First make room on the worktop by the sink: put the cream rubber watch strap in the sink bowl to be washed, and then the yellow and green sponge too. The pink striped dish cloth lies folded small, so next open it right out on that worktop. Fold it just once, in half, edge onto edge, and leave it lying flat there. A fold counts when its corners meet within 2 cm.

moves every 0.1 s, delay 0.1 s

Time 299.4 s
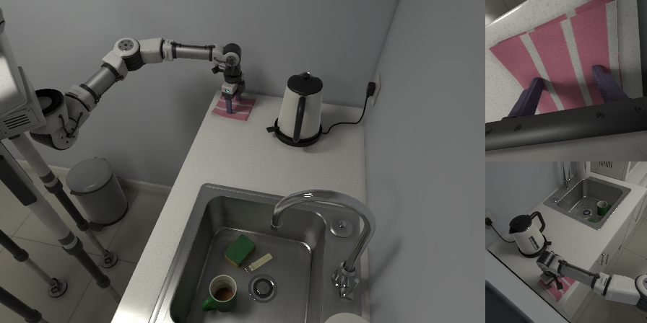C548 R492717518500600500540500592076e402654514

R499502477500517500500e499496500
R499502475500519501500
R499502472500521501500
R499502472500521500500
R500502473500521500500
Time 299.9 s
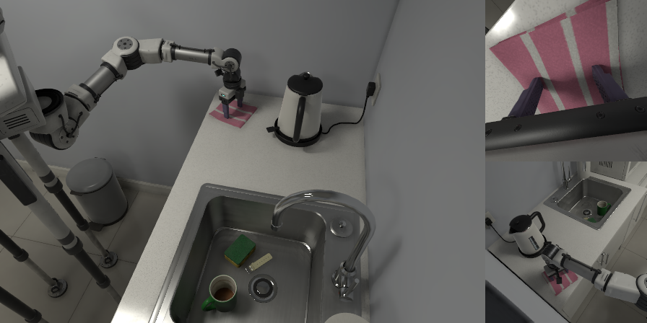C548 R492717507500600500566500575076e402653513

R500502473500521500500
R501502473500521500500e504498497
R500502473500521500500
R501502474500520500500
R502502474500520500500
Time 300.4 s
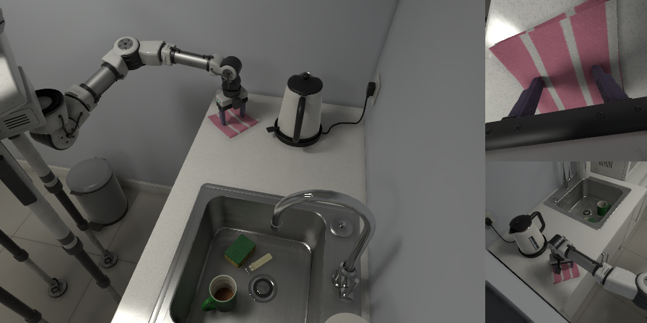C548 R492717495500600500588500548076e403653512

R503502475500521500500
R502502475500521500500
R503502476500521500500e508501495
R503502476500521500500e509500494
R505502477500521500500e511501493
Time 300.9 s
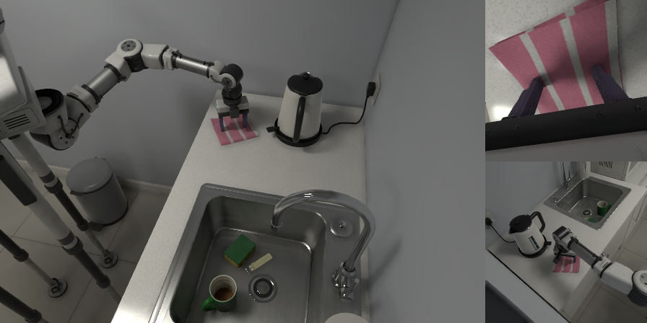C548 R493717483500600500599500515077e407653510

R505502478500520500500e509502494
R506502478500520500500
R506502478500521500500
R507502479500521500500
R508502480500521500500
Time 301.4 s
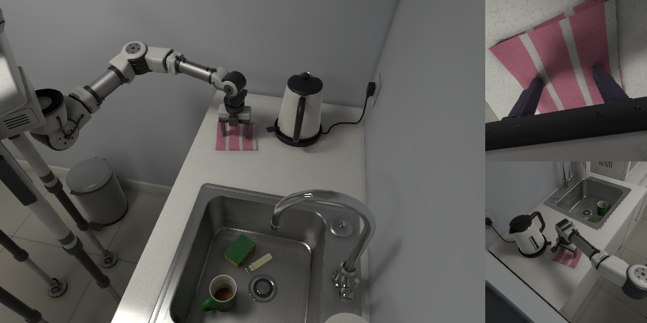C548 R495717473500600500598500480077e412655507

R509502481500521500500
R509502481499521500500e513503490
R510502482499520500500e513501489
R510502482500520500500
R511502483500521500500
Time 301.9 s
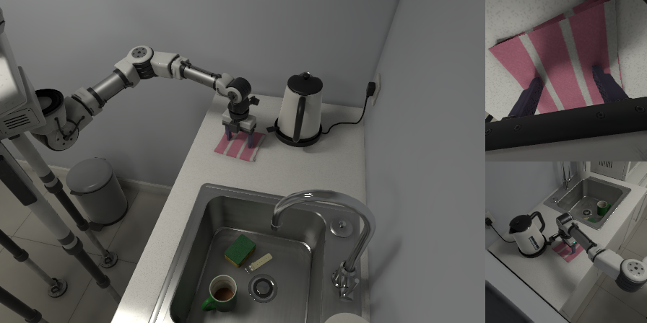C548 R500717464500600500585500448077e418656502

R511502484500521500500
R512502484500521500500
R513502484500521500500
R514502484500521500500e514502485
R514501486500521500500
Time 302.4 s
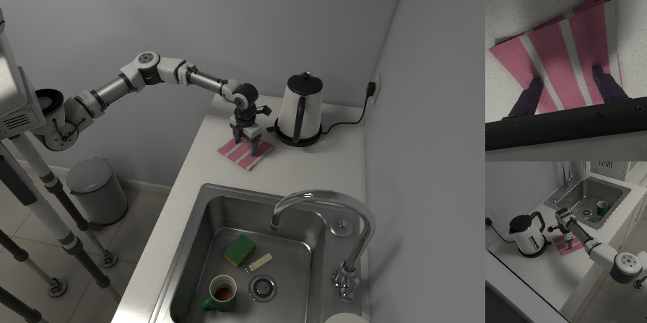C548 R505717457500600500562500421077e425658495

R514501487500521500500
R514502486500521500500
R515501486500521500500
R515501486501520500500
R515501487501520500500
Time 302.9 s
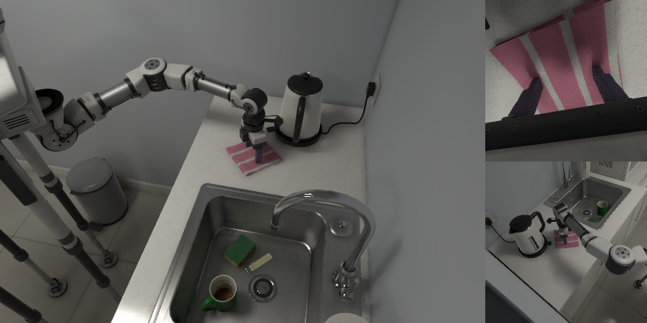C548 R512717450500600500530500405077e431660488

R515501488500520500500e512502482
R513501490500517500500e508499485
R510499492500513499500
R506488494501507495500
R505477495501501491490
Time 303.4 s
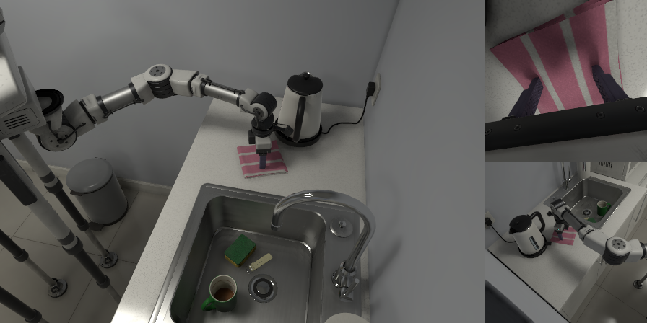C548 R518717445500600500503500400077e435660482

R512473487501497486482
R522479477501496484460
R530490468501496483461e506492486
R532496467501496483463
R528499472500497485500
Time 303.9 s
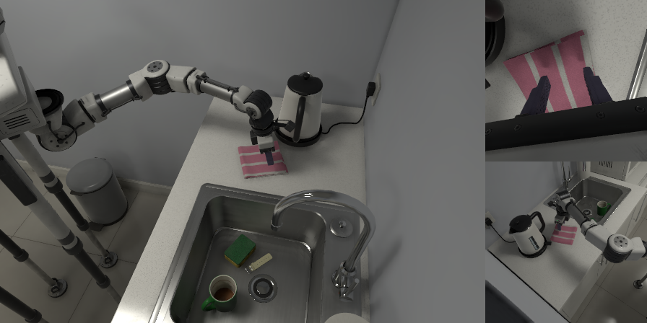C548 R527708436525597503508501400037e435655479

R521500478500498489500
R512501488500498494500
hold
hold
R500500501
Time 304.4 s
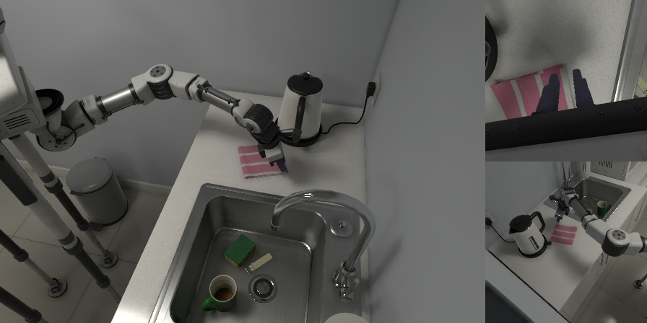C548 R535707428537593504511500401022e437656475

hold
hold
R496507501500499500500
R494515501500498500500
R496519501
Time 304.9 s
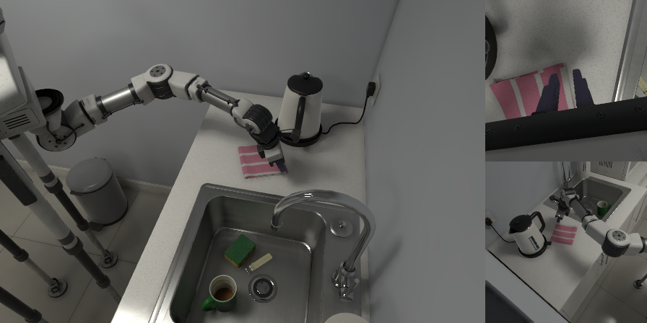C548 R533710429537593504513500401022e437657477

R500517501e501506501
R503515501e502504498
R504513501
R503508500
hold
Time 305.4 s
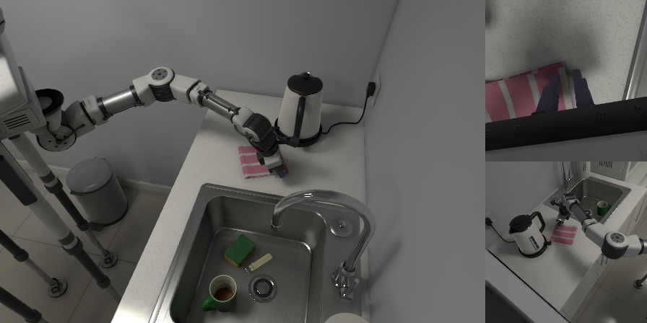C548 R534716429537593505513500401022e437660476

hold
R501502500
R501500500500500500478
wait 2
R500500500
hold
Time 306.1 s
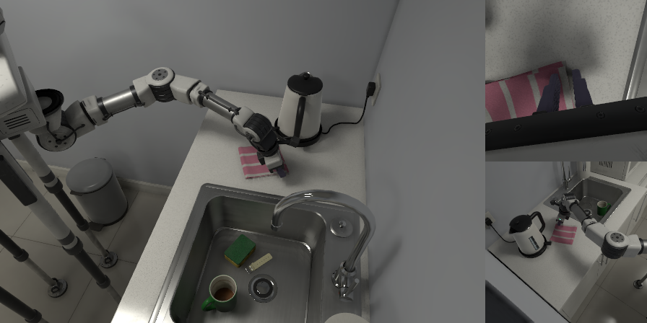C548 R535716429537593505513500401006e438660476

hold
R500500500
R500494500
R500487500
R500483500
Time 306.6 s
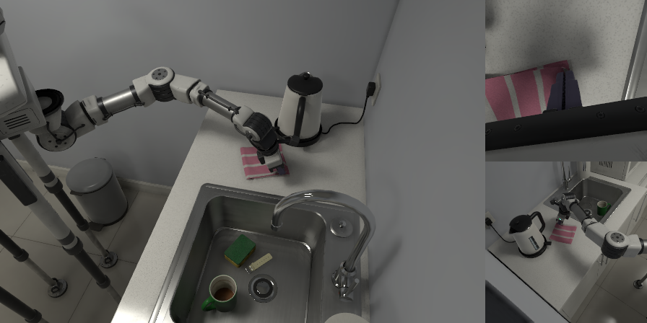C548 R535714429537593505513500401002e437659476

R500485500
R500491500
hold
hold
hold
R491492507
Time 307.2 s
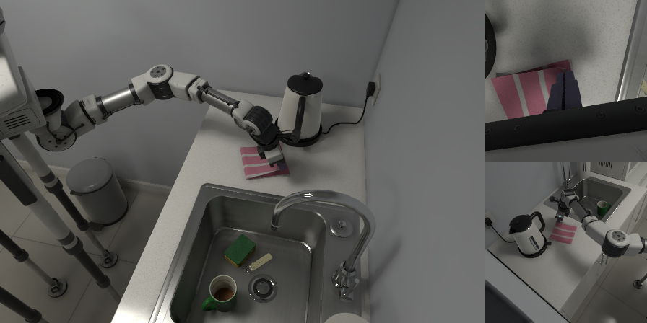C548 R535709429537593505513500401002e437657476

R481482513500500499500e485486522
R471474518500500498500e477479531
R465473516500501498500e474479532
R461474512501501498500e471479531
R458476506501501497500e471480528
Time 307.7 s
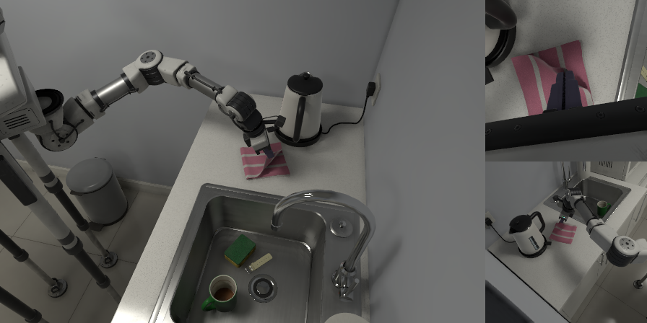C548 R521698436541591505512500401002e426648490

R456480499500500497500e473484524
R455484494500500497500e478498523
R455492489500500496500e482504520
R456500487501500495500e484501516
R458509485501500495500e485497513
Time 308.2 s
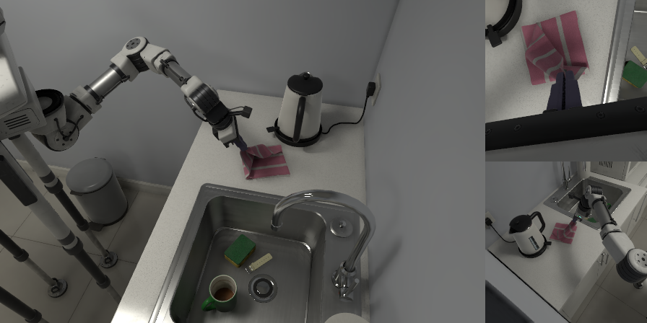C548 R499692433548588506512500401002e415645501

R462515484501500494500
R465521484500500494500
R467524484500500494500
R470523486500500495500e499503502
R474523487501500496500e503503499
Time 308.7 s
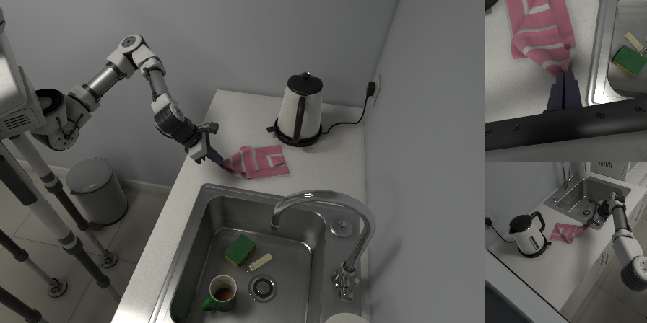C548 R481701425557582507512500401002e412646504

R478522490e504504498
R481523491e506507498
R484522494e505507499
R486520495500500501514e505507499
R492513497e503505500
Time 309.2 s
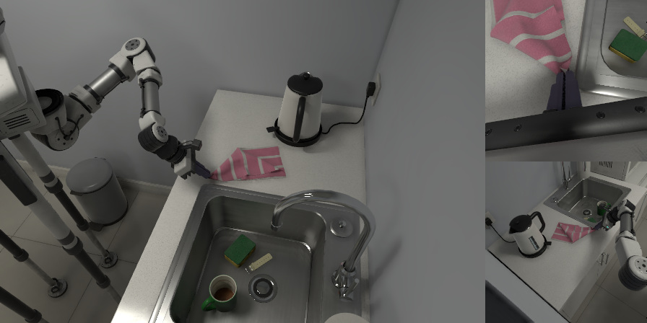C548 R472712422558581507512500401002e414649503

R497505498
hold
hold
hold
R500498500
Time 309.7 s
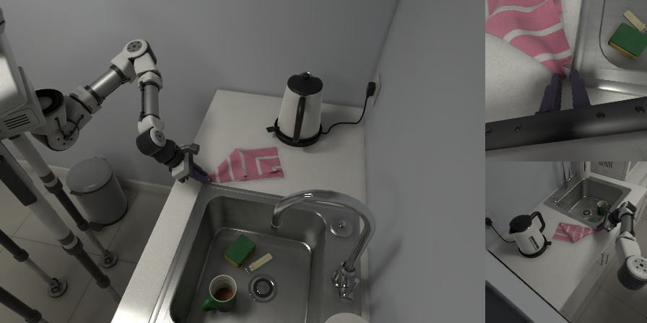C548 R471713421558581507512500401016e415650503

R496486500499500502500
R496474501499500505500
R513469504499500507500
R535473506499500509500e503491494
R550478508499500509500
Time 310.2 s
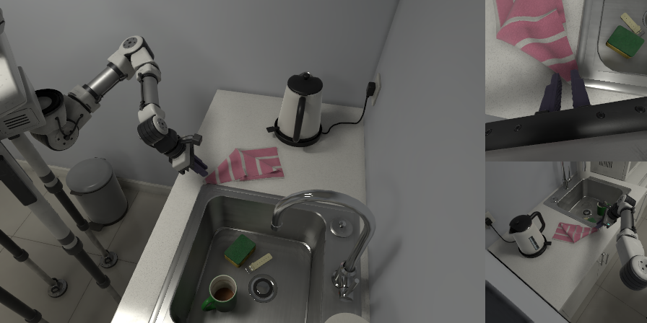C548 R476702422551586506512500401016e414646503

R554482508499500509505
R555489508499500507500
R557496507499500505504e522506480
R557505505e524508477
R557510504500500501500e525512475
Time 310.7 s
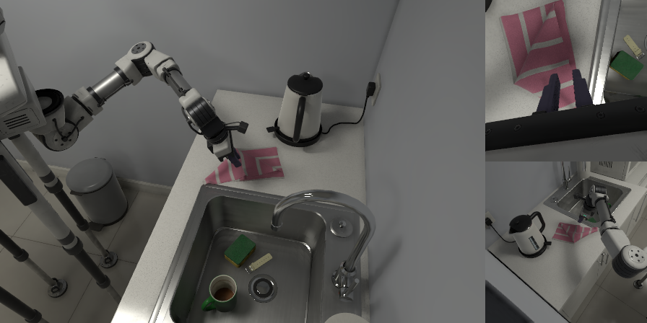C548 R504698426540592504512499401021e424648493

R557514504500500501500e526517473
R556514504500500501500e525515470
R547512503500500501505
R536508502
R520505501
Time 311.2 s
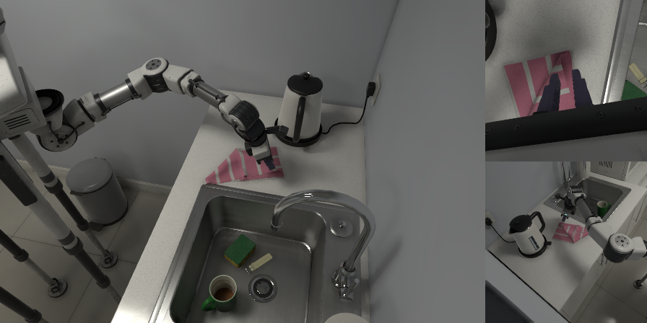C548 R528704427536593504512499401020e435656480

R508502500501500499500
R501500500501500499497
hold
hold
hold
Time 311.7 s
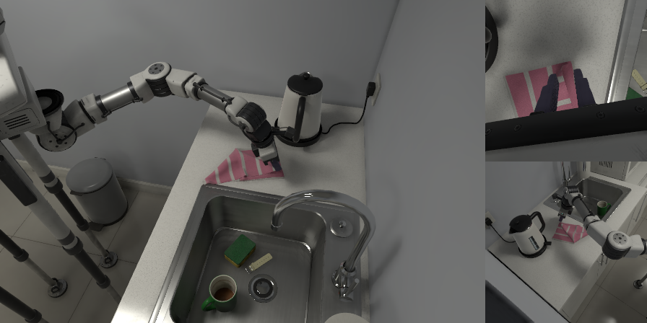C548 R530705427537593505512500401025e436656478

hold
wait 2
R499510495
R498520492500499500500
R499524492500499500503
R502521496e502507498
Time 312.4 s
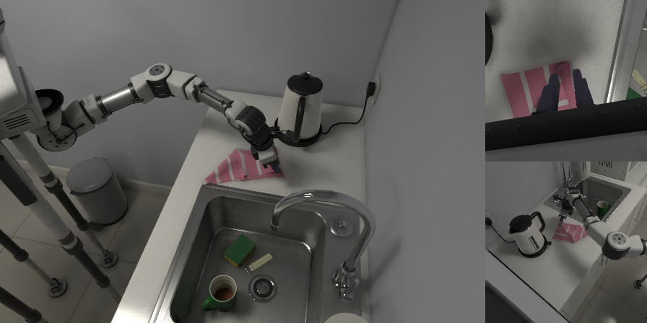C548 R529710425537593505513500401022e437659478

R504517499
R505515501
R504510500500500500495
R502504500
hold
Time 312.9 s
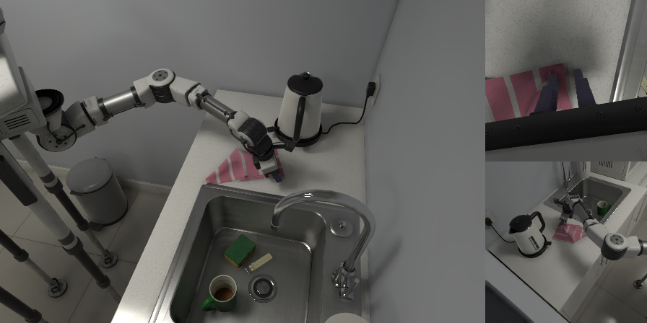C548 R531716425538593505513500401025e438661477

hold
hold
hold
R500501500
R500499500499500501480
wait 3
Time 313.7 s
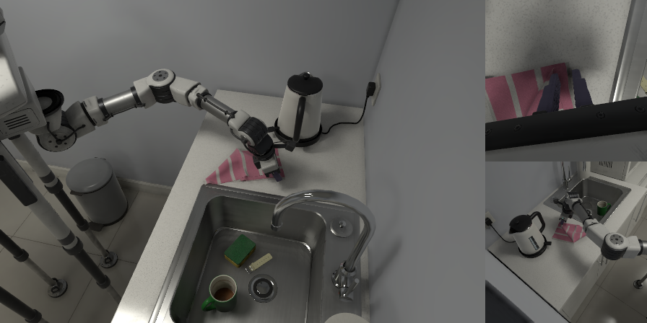C548 R531716425537593505513500401017e438662477

hold
hold
R500502500
R500495500
R500489500
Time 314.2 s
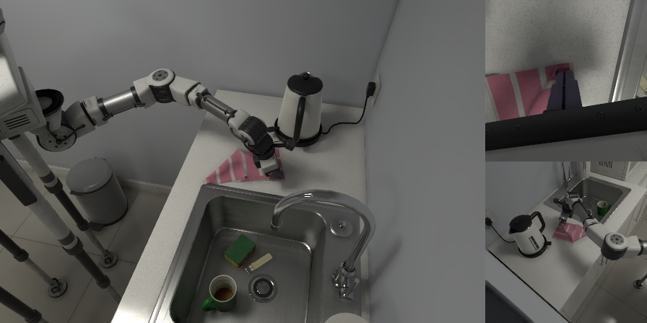C548 R531715425537593505513500401002e437661477

R501485499
R500486499
R500491500
R500496500
hold
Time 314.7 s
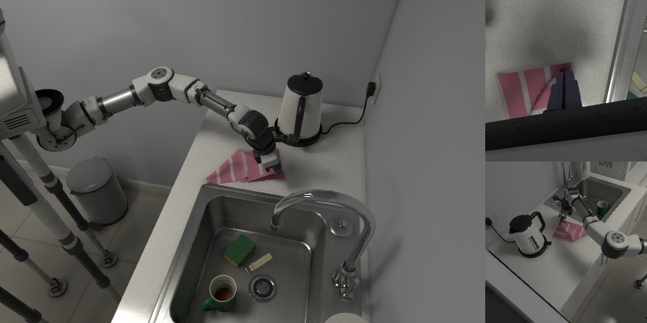C548 R531710425537593505513500401002e437659476

hold
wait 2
R493490510498499499500
R486479520496498498500e484487526
R479470530495496498500
R475468531494496498500
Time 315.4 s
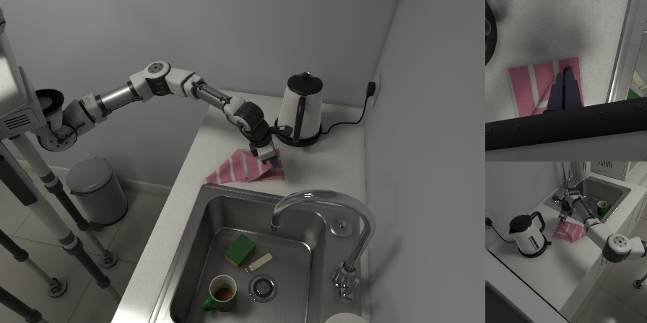C548 R527702431539592502516495401002e432655484

R471472532494496498500
R467475533493497498500e464491540
R463481532493497499500
R460484531493497499500
R459490530492498499500
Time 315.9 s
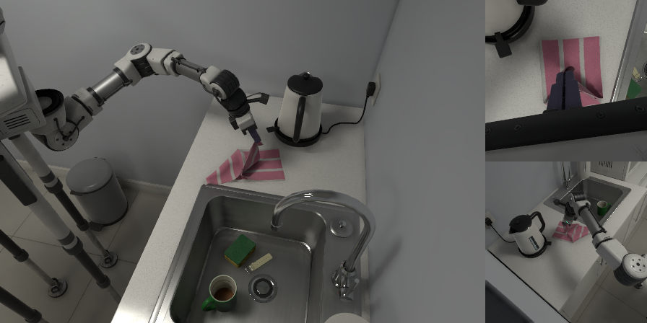C548 R510691447542590494521484404002e414652504

R458493531492498499500e453508536
R458499531492498499500e451511533
R459502530493497499500e450514530
R461508529493497499500e452520526
R463512528493497499500e451524523
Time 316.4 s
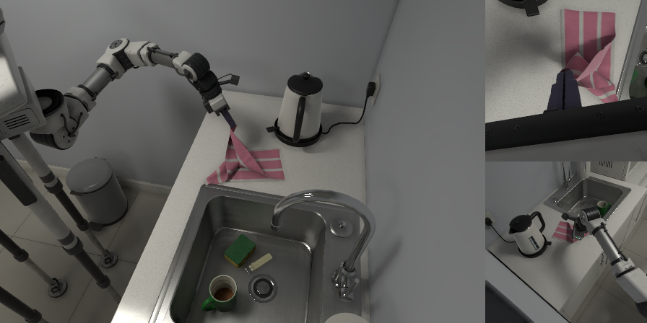C548 R490690462546588485525471408001e390658520

R464516527493498499500e451526519
R465518527493498498500e451530515
R466519527493497498500e449531512
R466520527493497499500e449530509
R467519525494498499500e451529504
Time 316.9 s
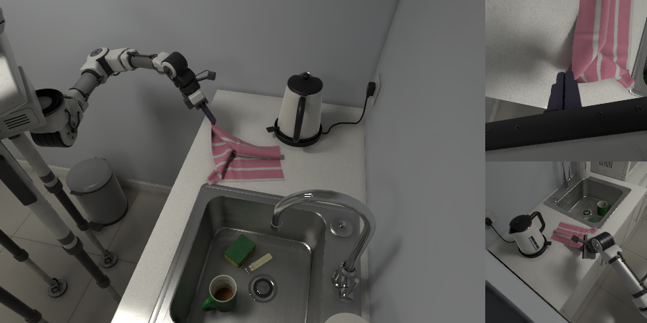C548 R472698476550583477528459413001e365673528

R469520523495498499500e456528500
R472519521e459523498
R474519519e465518496
R476518516e470515495
R480516514e474513495
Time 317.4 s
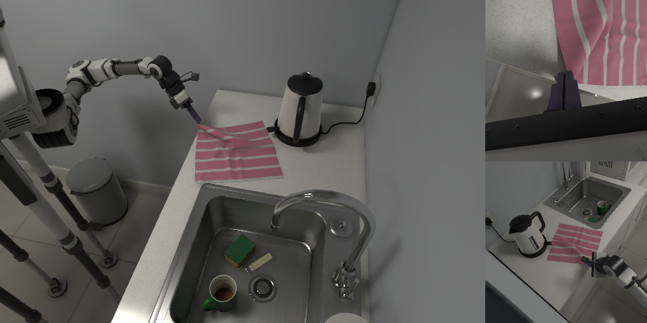C548 R458708486551582474529455415001e345684527

R487510509
R495504504
hold
hold
R500500500
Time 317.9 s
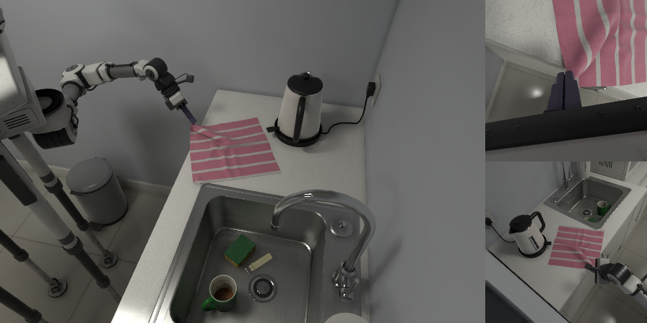C548 R455710488551582474529455415001e341686526

hold
R498504500
R496511501
R495513501499500500515
hold
R499502500
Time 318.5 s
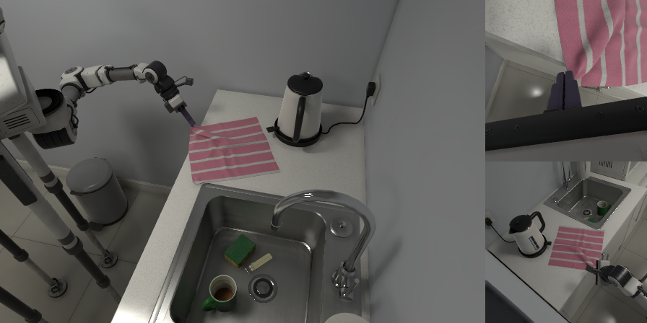C548 R454714489551582473529454416001e339689525

hold
hold
hold
R497494502503500501500
R492484505507500503500
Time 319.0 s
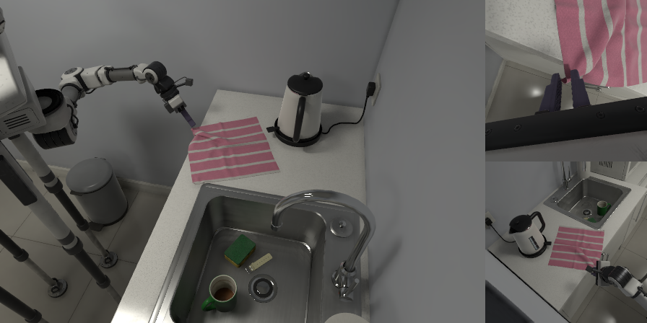C548 R453714489551582474529455415016e339688525

R499476509512499504500
R515475511515499505500e529453508
R532476511517499506500
R540479511518499506500
R542482510518499505500
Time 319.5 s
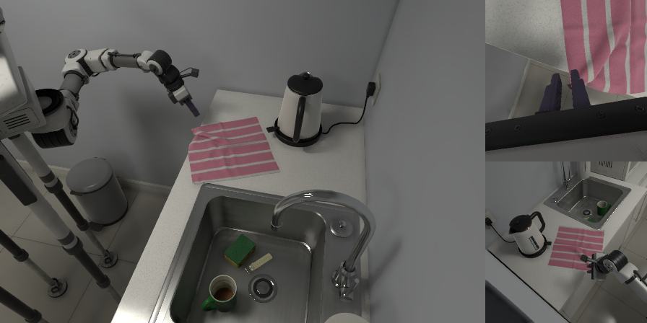C548 R462702494543590496533481408016e355667528

R544487510518499505500e555461493
R547493509514499504505e554472490
R551499509507501502500e550486489
R552506509502503501504
R553510509500503500500
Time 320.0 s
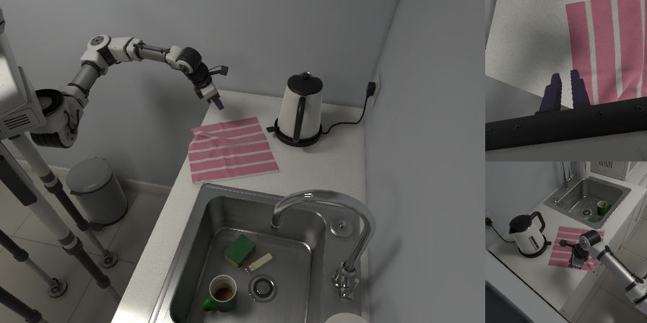C548 R486699498538592513532500405021e381657523

R553513507500503500500
R553514508500504500500e544508484
R547513507
R538510506500503500500
R525507503
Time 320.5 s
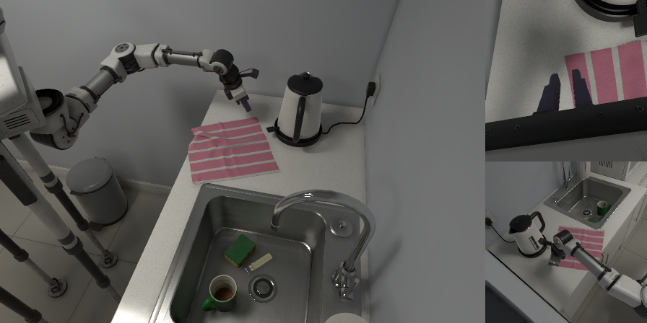C548 R510705501537592511527500404020e401661516

R512504502500501499505
hold
hold
hold
hold
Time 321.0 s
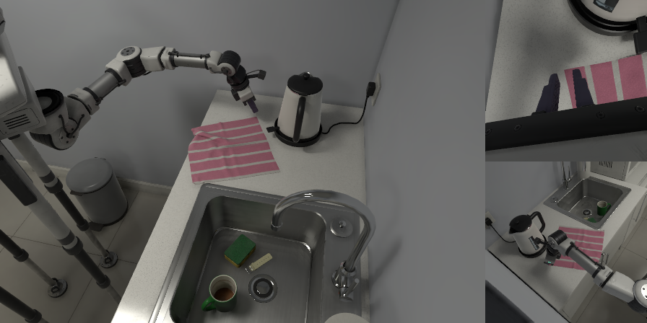C548 R513706501538592510527500404025e403662515

R500500501500500500497
hold
R500500500
R500500500500500500507
hold
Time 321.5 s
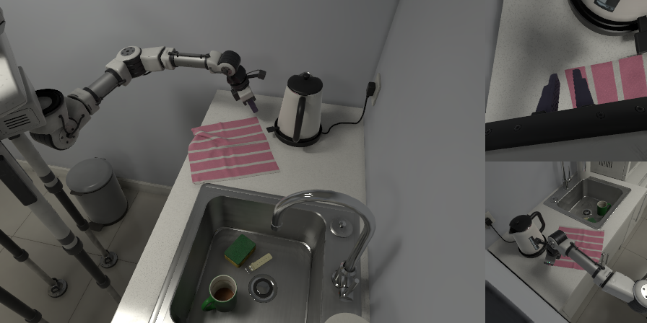C548 R513706502538592510526500404022e403662515

R499502500
R494509499
R490517499500499499500
R492520501
R498519501
R503517502e501506500
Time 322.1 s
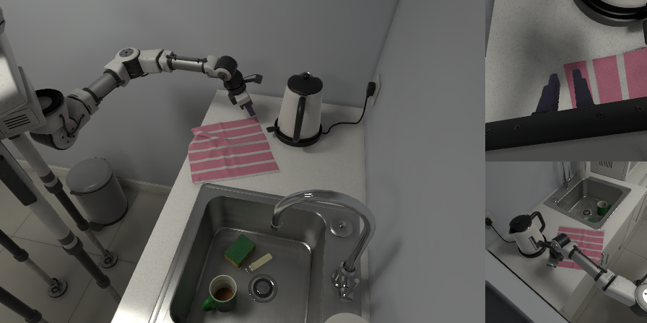C548 R510712502539592511527500404022e400666517

R505515501
R504509501
hold
hold
R500503500501500500500
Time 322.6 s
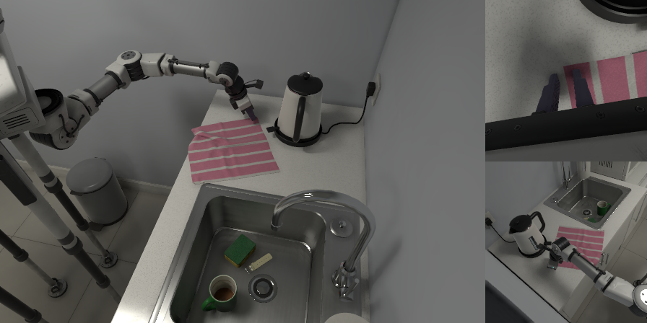C548 R512716502539592511527499404022e401667516

hold
R500501500500500500500
hold
R501500501500500500478
hold
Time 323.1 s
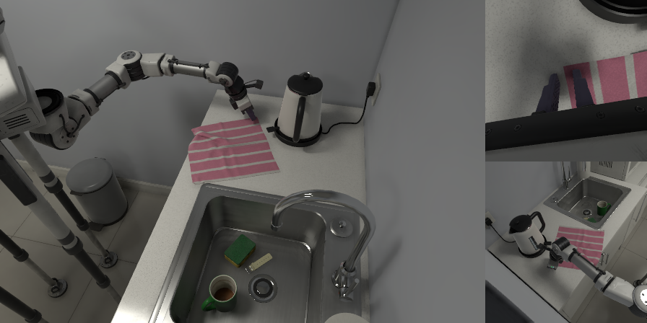C548 R512716502539591511527500404022e401667516

hold
hold
hold
hold
R499500500
